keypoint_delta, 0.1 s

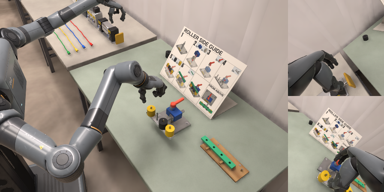R 31 701 722, 2 100 2, 83 -3 55, 58, tips 16 9 123, 27 84 125, 6 84 125, -13 41 67. L -170 699 1404, 0 100 0, -85 0 -53, 53, tips 17 -14 123, 27 -83 125, 6 -82 124, -13 -40 66. Base. Camera 892, 0 70 72, 100 0 0

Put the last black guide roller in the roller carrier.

R500500500t500500500i500500500m500500500r500500499 L500500500496501497505500503t500504500i500499500m500498500r500501500 B500500500
